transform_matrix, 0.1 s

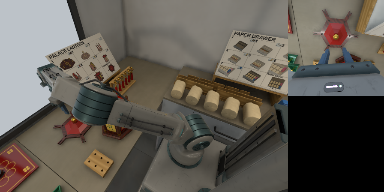R 666 123 977, 0 0 -100, 24 -97 0, 43. Base. Camera 101 339 1525, 34 -63 -70, -87 -49 1
matrix: 0.971 0.240 -0.005 0.666 0.240 -0.971 -0.002 0.123 -0.005 0.001 -1.000 0.977; gripper: 0.043
base: 0.000 0.000 0.000

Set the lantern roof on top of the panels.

matrix: 0.971 0.239 0.002 0.683 0.239 -0.971 0.000 0.126 0.002 0.001 -1.000 0.937; gripper: 0.047
